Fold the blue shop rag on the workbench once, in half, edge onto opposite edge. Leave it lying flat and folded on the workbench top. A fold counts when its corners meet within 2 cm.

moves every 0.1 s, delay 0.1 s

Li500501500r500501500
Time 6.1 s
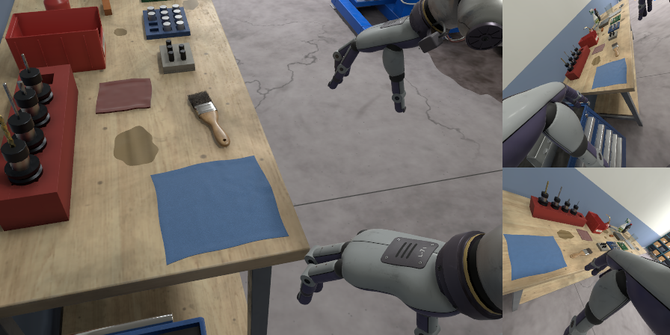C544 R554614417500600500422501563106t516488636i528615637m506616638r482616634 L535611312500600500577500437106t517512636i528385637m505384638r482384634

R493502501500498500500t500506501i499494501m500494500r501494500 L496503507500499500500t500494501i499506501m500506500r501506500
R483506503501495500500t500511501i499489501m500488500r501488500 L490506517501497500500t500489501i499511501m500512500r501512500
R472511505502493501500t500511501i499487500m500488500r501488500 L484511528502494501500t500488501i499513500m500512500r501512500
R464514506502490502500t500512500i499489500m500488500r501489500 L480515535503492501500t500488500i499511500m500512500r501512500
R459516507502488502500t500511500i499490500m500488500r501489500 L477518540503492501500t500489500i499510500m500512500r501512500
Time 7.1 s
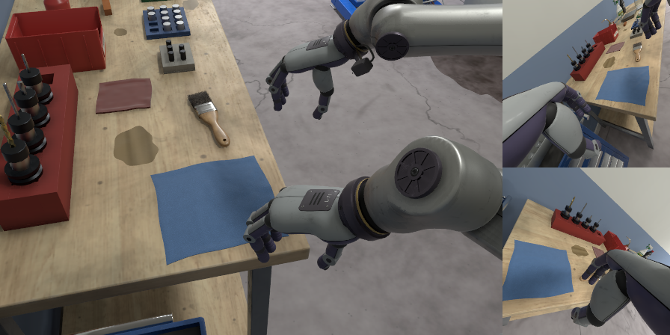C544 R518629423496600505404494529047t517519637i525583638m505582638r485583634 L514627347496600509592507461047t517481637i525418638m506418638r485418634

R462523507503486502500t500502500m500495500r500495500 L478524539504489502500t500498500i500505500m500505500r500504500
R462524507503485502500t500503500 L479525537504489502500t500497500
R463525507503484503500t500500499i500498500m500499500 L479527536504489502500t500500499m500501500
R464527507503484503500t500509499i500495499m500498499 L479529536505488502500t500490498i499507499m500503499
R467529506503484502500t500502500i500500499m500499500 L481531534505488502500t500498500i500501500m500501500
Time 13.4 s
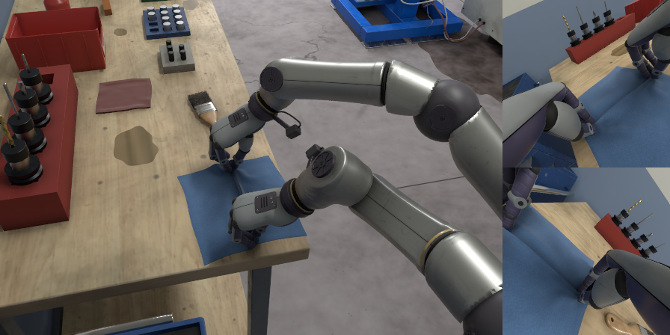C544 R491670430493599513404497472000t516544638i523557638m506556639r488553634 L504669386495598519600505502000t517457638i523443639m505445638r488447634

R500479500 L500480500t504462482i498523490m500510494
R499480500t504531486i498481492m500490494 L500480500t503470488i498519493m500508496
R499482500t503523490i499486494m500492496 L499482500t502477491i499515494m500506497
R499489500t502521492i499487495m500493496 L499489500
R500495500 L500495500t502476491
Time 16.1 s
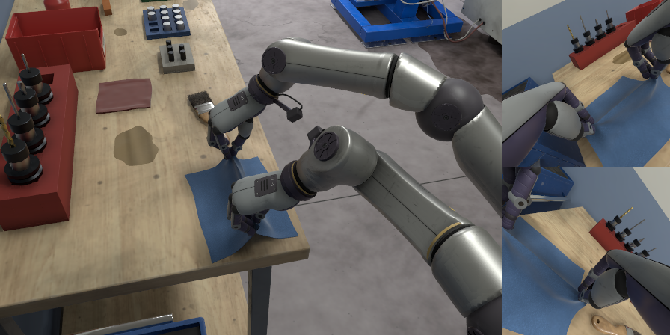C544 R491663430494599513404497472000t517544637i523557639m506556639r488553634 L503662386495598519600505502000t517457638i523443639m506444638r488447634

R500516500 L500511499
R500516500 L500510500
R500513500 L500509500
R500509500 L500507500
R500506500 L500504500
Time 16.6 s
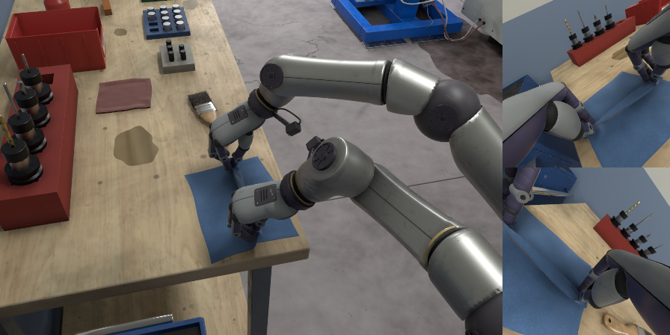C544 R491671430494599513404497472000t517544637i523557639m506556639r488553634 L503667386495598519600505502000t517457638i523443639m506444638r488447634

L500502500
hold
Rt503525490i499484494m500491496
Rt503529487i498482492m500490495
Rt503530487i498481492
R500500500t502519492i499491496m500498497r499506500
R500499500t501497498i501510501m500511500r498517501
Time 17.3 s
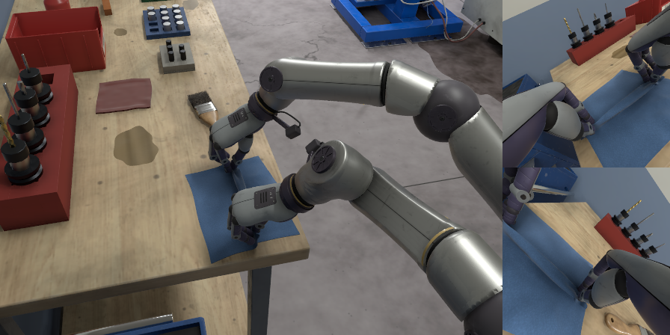C544 R491672430494599513404497472000t517545637i523557639m506556639r488554634 L503668386495598519600505502000t517457638i523443639m505445638r488447634

R500498500t500481500i502519500m500521500r498525500
R500498500t500476501i502519500m500519500
R500497500t499480501i502516499m500514500r499511499
R500497500t500492500i501506499
R501495500499500502500
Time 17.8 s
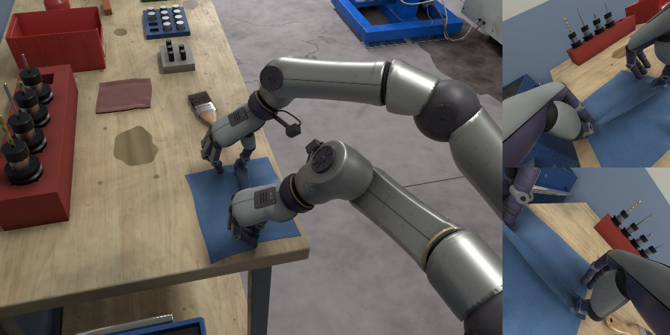C544 R491671430493599513404497472039t517524637i525579638m505578638r486579634 L503668386495598519600505502000t517457638i523443639m505445638r488447634

R502494501498500504500t500501500
R504494502497500506500
R505496502497500508500
R506496502496500510500
R505497501495499510500
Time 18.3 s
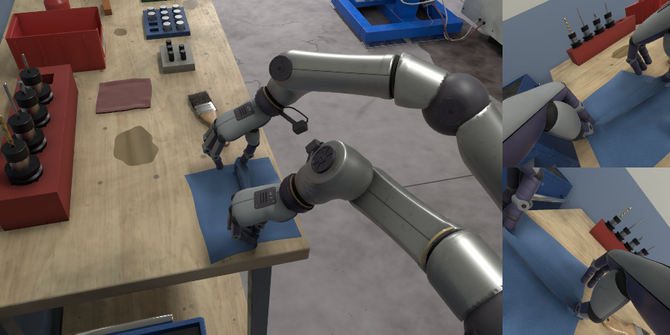C544 R492668430481598507405484473038t517524637i525579638m505579638r486579634 L503668386495598519600505502000t517457638i523443639m506445638r488447634

R505497502496499508500
R504498501497500506500
hold
hold
hold
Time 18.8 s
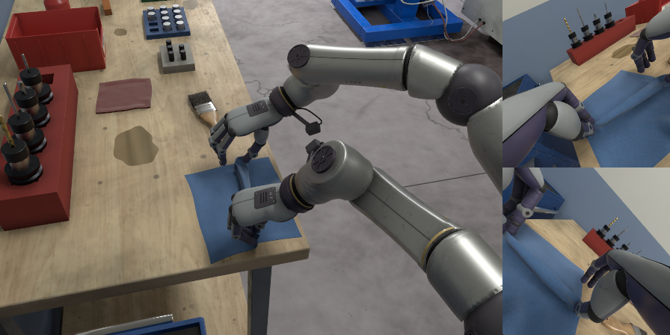C544 R494667431472596503407474473038t517524637i525579638m505579638r486579634 L503668386495598519600505502000t517457638i523443639m505445638r488447634

hold
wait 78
R505499500
R510500501
R510503501
R507509500
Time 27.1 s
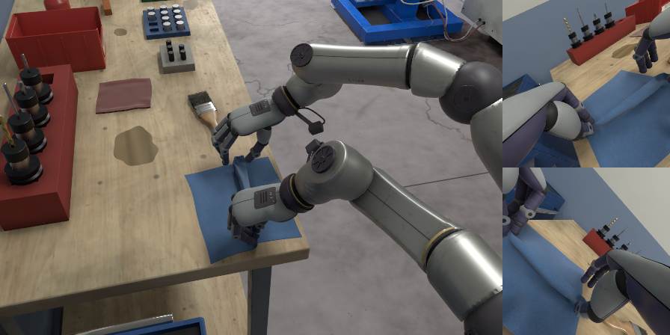C544 R497667431472596503407474473038t517524637i525579638m505579638r486579634 L503668386495598519600505502000t517457638i523443639m505445638r488447634

R505510500
R503509500
R505505501
R509503502
R513502503t500498500m500500499
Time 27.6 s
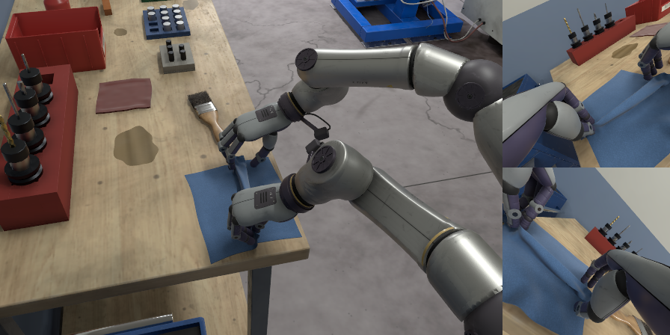C544 R500670431472596503407474473035t517527637i525579638m505579638r486579634 L503668386495598519600505502000t517457638i523443639m505445638r488447634

R516502504t500496500
R517502504
R516501504t500494501
R512501502t500494501
R508501502t500494501
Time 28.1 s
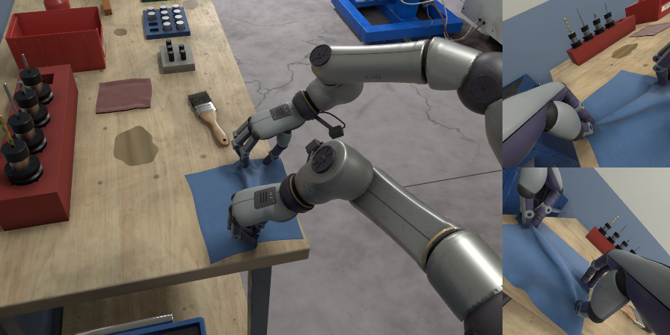C544 R507670433472596503407474473036t517527636i525579638m505579637r486579634 L503668386495598519600505502000t517457638i523443639m505445638r488447634

R504497501t500494501
R500492500
R492488497501499496500t500498500
R484489495502499491500t500502500
R477494493501500487500t500503500
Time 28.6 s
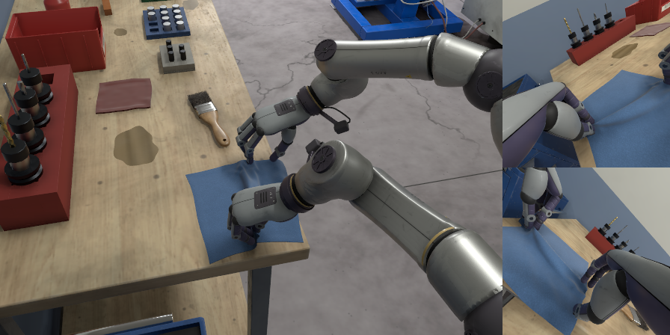C544 R505666432478598504406480472041t516521637i525579638m506579637r486579634 L503668385495598519600505502000t517457638i523443639m506445638r488447634

R474500493499500485500
R477505493499500486500
R482507494500500488500
R491504497501500493500
hold
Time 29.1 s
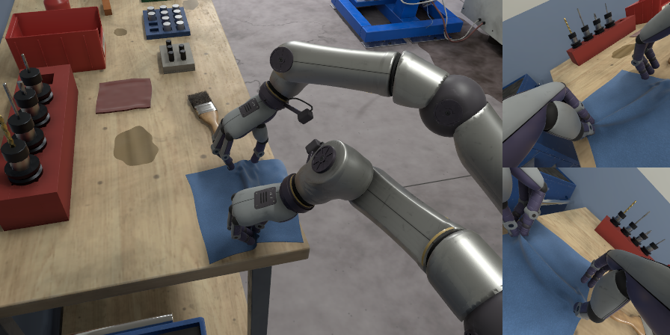C544 R496668429501600503404502472039t517524637i525579638m506579637r486579634 L503668386495598519600505502000t517457638i523443639m505445638r488447634

hold
hold
hold
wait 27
R497504499
R495507499
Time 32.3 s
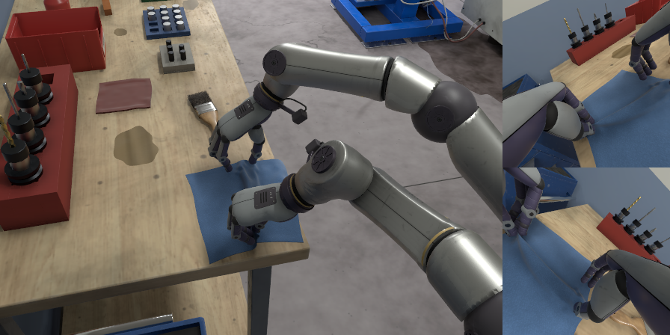C544 R496669429501600504404502472039t517524637i525579638m505579637r486579634 L503668386495598519600505502000t517457638i523443639m505445638r488447634

R497508499
R499508500
R500507500
R500505500
hold
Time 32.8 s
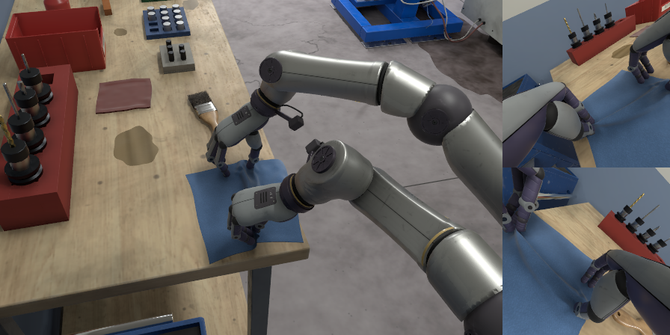C544 R495672429500600504404502472038t517524637i525579638m506579637r486579634 L503668386495598519600505502000t517457638i523443639m506445638r488447634

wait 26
Ri500499500
hold
hold
hold
hold
hold
hold
hold
Ri500500501
Ri500500501
Rt500505499i500497500m500497500r500496500
R502503501500500500500t500507499i499493499m500496500r500494500 L501500500
R503504501i499492499m500496500 L502500500
R503503501500500500500t500504500m500496500r501494500 L503500501
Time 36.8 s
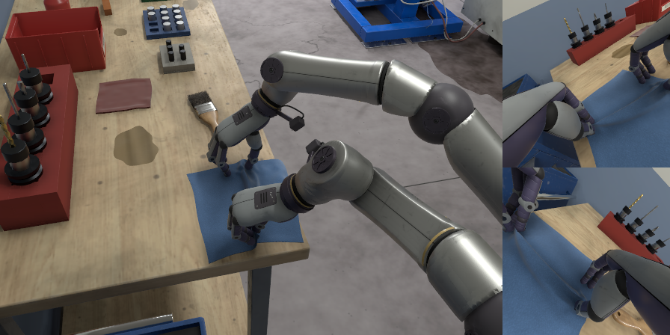C544 R496672429499600504404500472027t517530636i524572638m506575637r486573634 L504668386495598519600505502000t517457638i523443639m505445638r488447634

R502503500t500503500i500495500m500496500r500494500
R503503500t500503500i500496500m500496500r501494500 L502500501
R503503500t500503500i500496500m500496500r501494500 L502500501
R503503501t500503500i500495500m500496500r501494500 L503500501
R503503501t500503500m500496500r501494500
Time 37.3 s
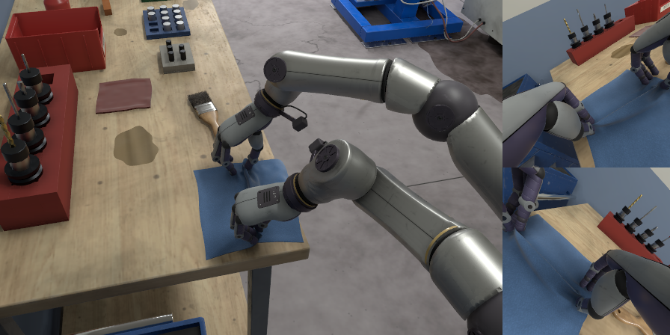C544 R497672429499600504404500472018t517533637i524567638m505569637r487565634 L505668386495598519600505502000t517457638i523443639m506445638r488447634

R503503501t500504500i500496500m500496500r501494500 L502500501
R503503501t500504500i500495500m500496500r501494500 L502501501
R504503501t500504500m500496500r501494500 L503501501
Rt500504500i500495500m500496500r501494500 L502500500
R502503500t500504500i500495500m500496500r500495500
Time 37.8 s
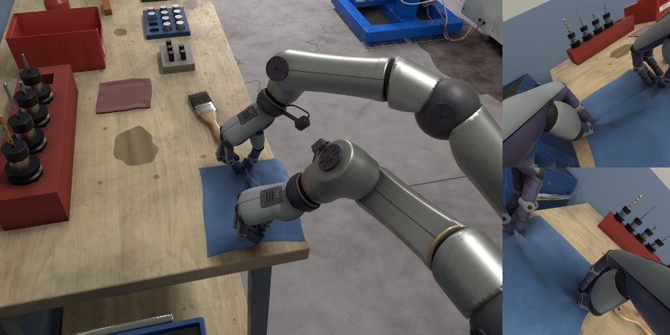C544 R498672430499600504404500472005t517539637i523560638m505563637r488555634 L506668386495598519600505502000t517457638i523443639m505445638r488447634

Rt500504500i500495500m500496500 L500500500
Rt500504500i500495500m500496500
Rt500505500i500495499m500496500
Rt500506500i500495499m500495500
Rt500507499i500498499m500495500
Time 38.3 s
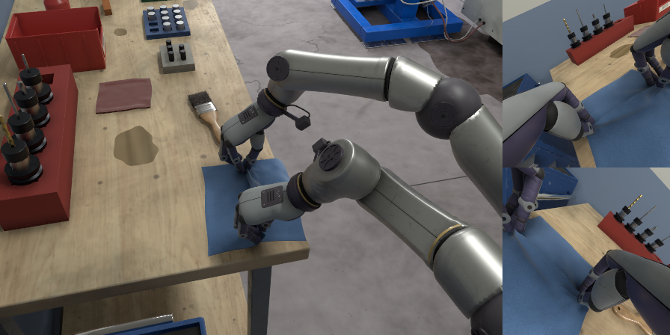C544 R498672430499600504404500472000t517542638i523557639m506557638r488552634 L506668386495598519600505502000t517457638i523443639m506445638r488447634

Rt500502499m500495500
R500502500t500512496i499492497m500498499
R500496500t502527489i499483493m500494496
R500489500t504540480i498476488m500490493 L500498500
R500482500t505543477i498473487m500489493 L500491500
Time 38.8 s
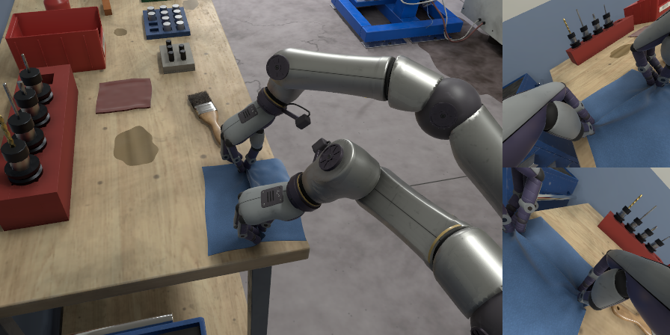C544 R498669430500600504404501472000t517544637i523557639m506554637r488552634 L506667386495598519600505502000t517457638i523443639m506445638r488447634

R500479500t505542478m500490494 L500485500
R499480499t505541478 L499483500
R498485499500500501500 L499486500
R499492500 L499492500
hold
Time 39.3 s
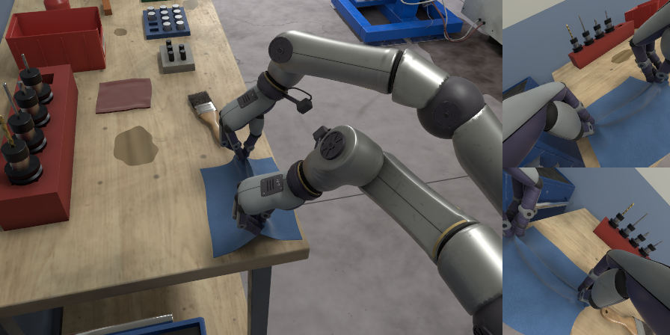C544 R498661429499600504404500472000t517545637i523557639m505554637r488552634 L506660386495598519600505502000t517457638i523443639m506445638r488447634

hold
hold
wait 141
R494493498498500505500 L495493498500500505500
R487486497497500510500 L489485496500500511500
R478482494496500514500 L482480494500500515500
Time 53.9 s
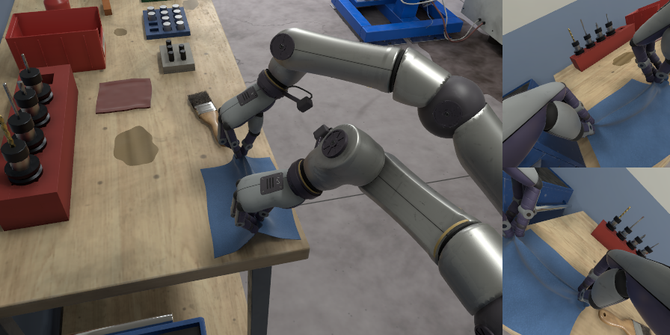C544 R495658429492600501404492472000t517545637i523557639m505554637r488552634 L503657385487597519599513502000t517457638i523443639m506445638r488447634

R471481492495500516500 L476479493500500516500
R468479491496500515500 L474476492500500515500t502474490i499516494
R471478492496500513500 L478474493500500513500
R483478495497500510500 L490476497500500509500t502475490i499515494
R496480499498500507500 L502481501500500505500t502476491
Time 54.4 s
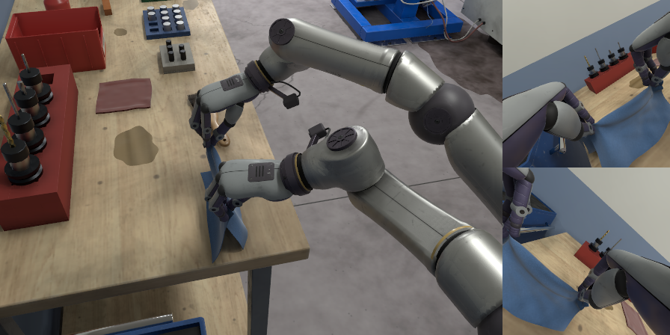C544 R480647424468595494409468473000t517545637i523557639m506554637r488552634 L491644382464591519593536502000t517457638i523443639m506445638r488447634

R501487500 L505488502500500503500
hold
hold
R500500501
hold
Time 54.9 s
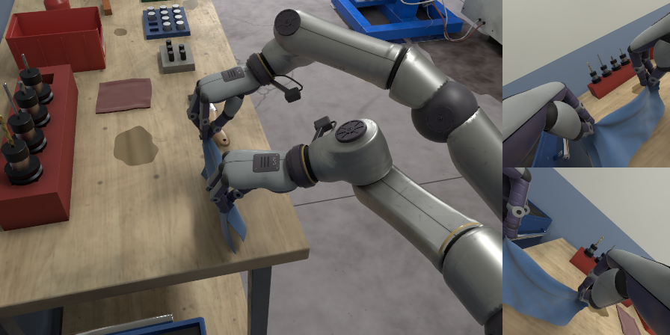C544 R480643424465594493410465474000t517545637i523557639m506554637r488552634 L493641382461590519592539502000t517457638i523443639m506445638r488447634

hold
hold
hold
hold
hold
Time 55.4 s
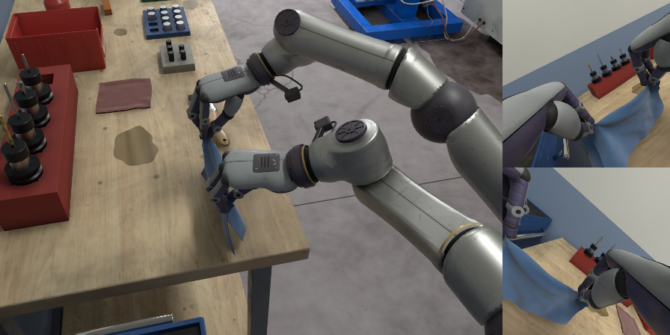C544 R480644424465594493410465474000t517545637i523557639m505554637r488552634 L493641382461590519592539502000t517457638i523443639m505445638r488447634

hold
hold
hold
hold
hold
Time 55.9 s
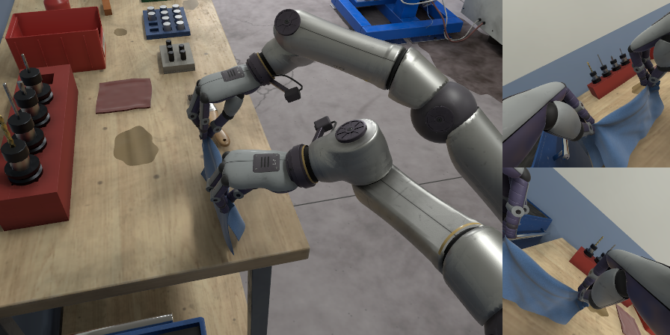C544 R480644424465594493410465474000t517545637i523557639m505554637r488552634 L493641382461590519592539502000t517457638i523443639m505445638r488447634

hold
hold
hold
hold
hold
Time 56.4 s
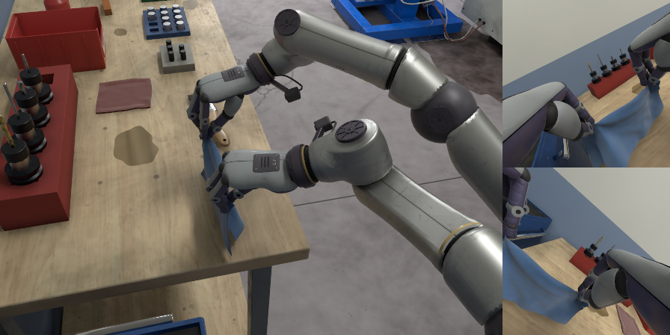C544 R480643424465594493410465474000t517545637i523557639m505554637r488552634 L493641382461590519592539502000t517457638i523443639m506445638r488447634

hold
hold
hold
hold
hold
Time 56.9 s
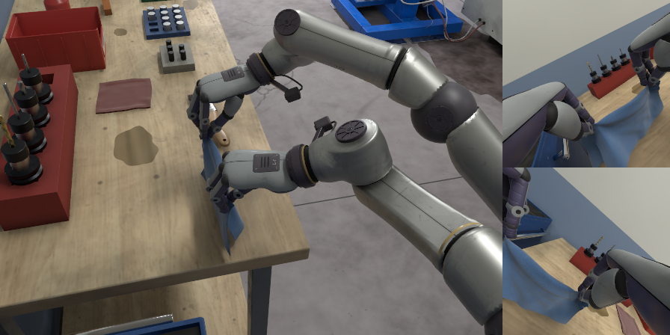C544 R480644424465594493410465474000t517545637i523557639m506554637r488552634 L493641382461590519592539502000t517457638i523443639m505445638r488447634

hold
hold
hold
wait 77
R500502500 L500502500
R501505501 L501505500
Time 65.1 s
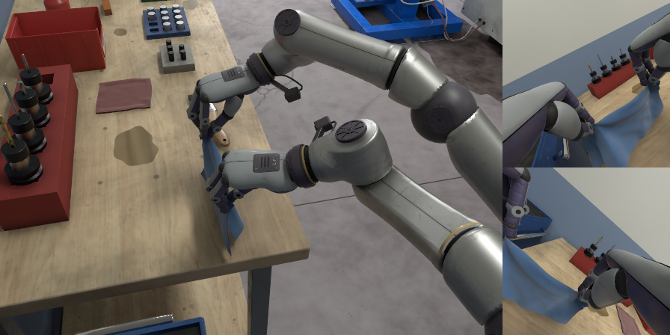C544 R480644424465594493410465474000t517545637i523557639m505554637r488552634 L493642382461590519592539502000t517457638i523443639m505445638r488447634

R503509502 L502510500
R505512502 L504512501
R509513504 L508514503
R514513506 L513514505
R518515507 L518515507
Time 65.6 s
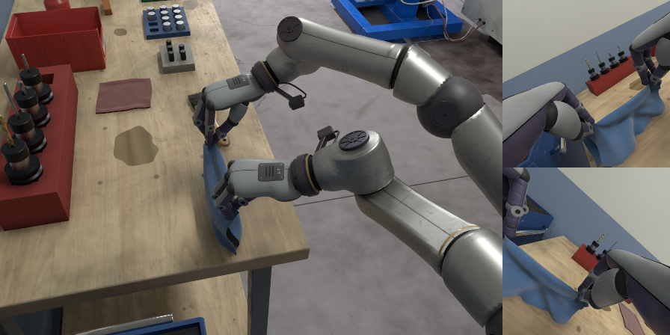C544 R485651427465594493410465474000t517545637i523557639m506554637r488552634 L497649384461590519592539502000t517457638i523443639m505445638r488447634

R521517509 L521517508
R524520510 L523520510
R525521511 L523522511
R525521511 L524522511
R524520510 L524522510
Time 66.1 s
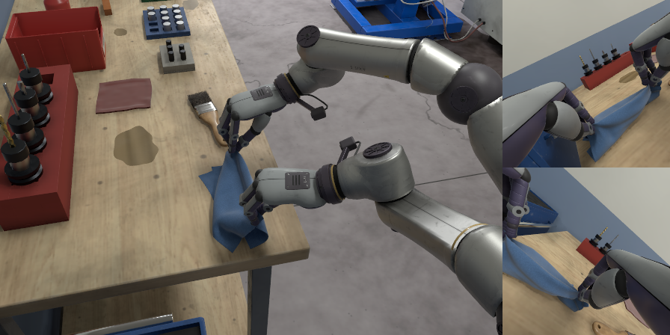C544 R496660432465593494410464474000t517545637i523557639m506554637r488552634 L508659389461590519592539502000t517457638i523443639m505445638r488447634

R523519509 L523519510
R521517509 L520518508
R518514507 L517515507
R513510505 L513511505
R509507503 L510507504
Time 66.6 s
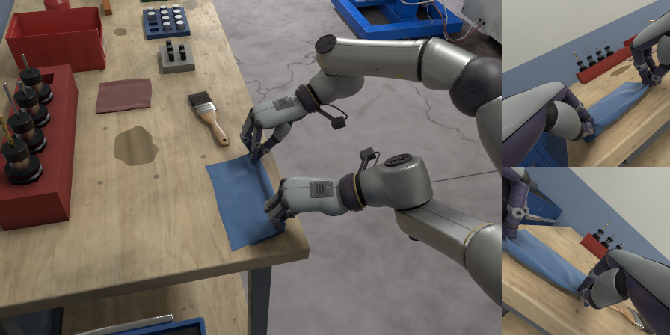C544 R507669436465593494410464474000t517545637i523557639m506554637r488552634 L519668393461590519592539502000t517457638i523443639m506445638r488447634

R506503502 L506503502
hold
R501501500 L501500500
hold
L500500500
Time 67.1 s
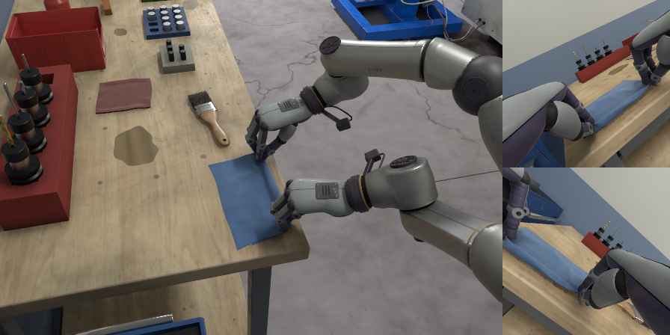C544 R508670437465593493410464474000t517545637i523557639m505554637r488552634 L520668394461590519592539502000t517457638i523443639m505445638r488447634

hold
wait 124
R498493499500500501500 L498494500499499501500
R496485498501501502500 L496486499499498502500
R492477496501501503500 L492478496500497502500
R488472495501501503500 L488473495500497502500
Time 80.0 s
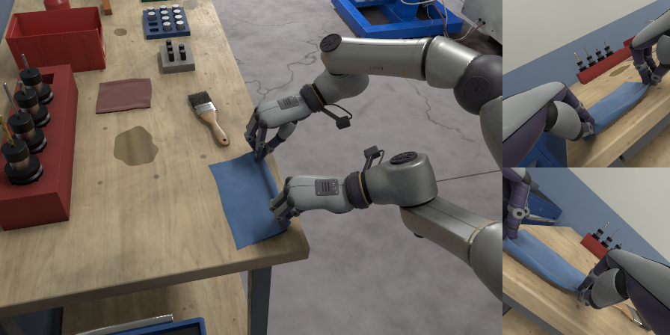C544 R506664436462593494411462474000t517545637i523557639m505554637r488552634 L518663393459590517591541504000t517457638i523443639m505445638r488447634

R482470493501501503500 L482470493500497503500
R477470491500500503500 L477470491500497503500
R472473490500500503500 L472472489500498503500
R469475489501501504500 L470475489500498503500
R468480488501501504500 L468480488500497502500
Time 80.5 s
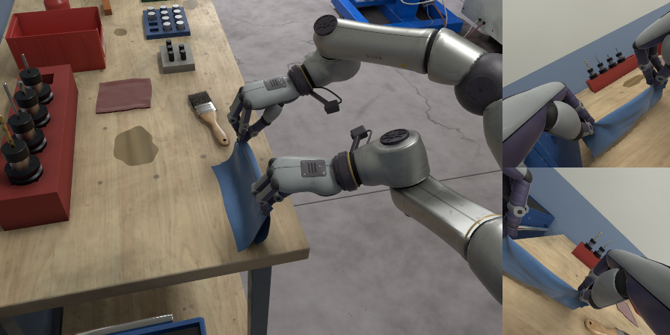C544 R495650431458591495413459475000t517545637i523557639m505554637r488552634 L507649388455588515589545508000t517457638i523443639m506445638r488447634

R468483488501501503500 L468483489500497502500
R470488489501501503500 L470488489500497503500
R474491490501501503500 L474492490500498503500
R480495492 L480496492500499502500
R485497494500500501500 L485497494
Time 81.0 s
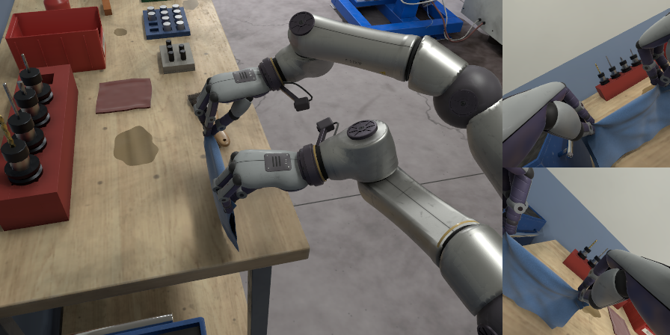C544 R479643425454589498414455475000t517545637i523557639m506554637r488552634 L491642382451586513587548512000t517457638i523443639m506445638r488447634

R490499496 L491498497
R494500498500500501500 L495499498
L498500499
R499500500
hold
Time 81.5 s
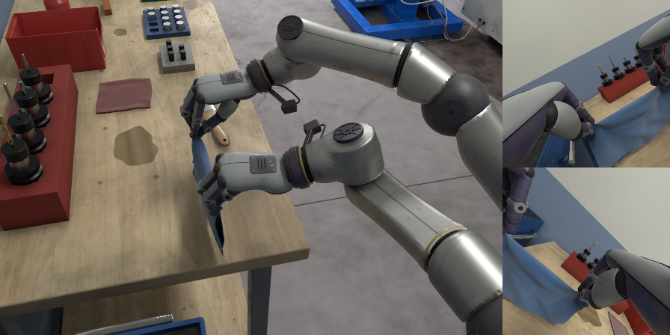C544 R475642424453588497415454475000t517545637i523557639m505554637r488552634 L488641381450586513587548512000t517457638i523443639m506445638r488447634

R500500500
hold
hold
hold
hold
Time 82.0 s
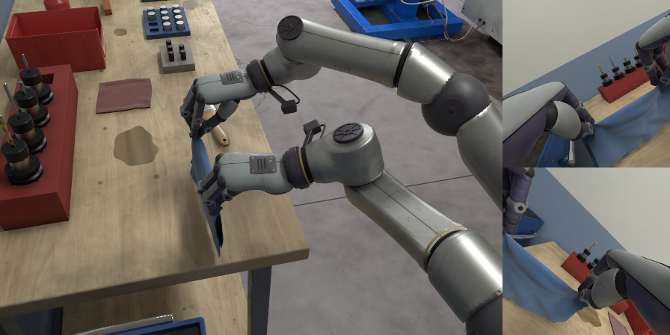C544 R475642424453588497415454475000t517545637i523557639m506554637r488552634 L488641381450586513587548512000t517457638i523443639m505445638r488447634

hold
hold
hold
hold
hold
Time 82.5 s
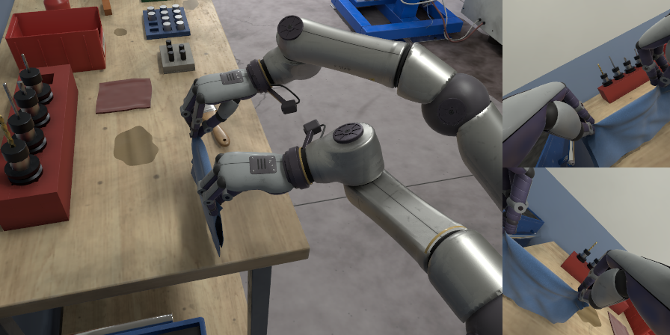C544 R475642424453588497415454475000t517545637i523557639m506554637r488552634 L488641381450586513587548512000t517457638i523443639m505445638r488447634

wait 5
R502503501 L502503501
R505507502 L505507502
R508509502500500499500 L508509503500500499500
R510510502 L510509503
R514509504499499499500 L514509504
R517509505499499498500 L517509505500500499500
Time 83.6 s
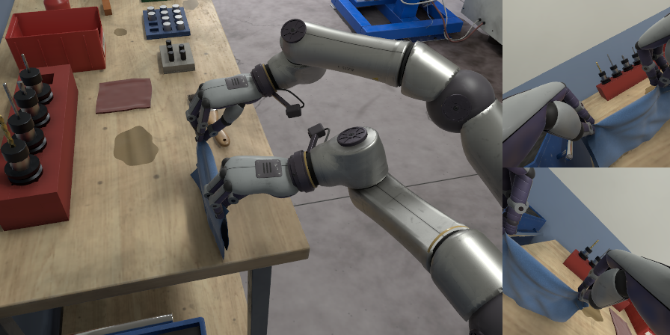C544 R480647425454589497414455475000t517545637i523557639m505554637r488552634 L492646382451586513587548512000t517457638i523443639m506445638r488447634

R520509506 L520509506
R522509506499500498500 L521510506500500498500
R524512508 L524512507
R525515507499499498500 L525515507500499498500
R526518507500499498500 L526517508
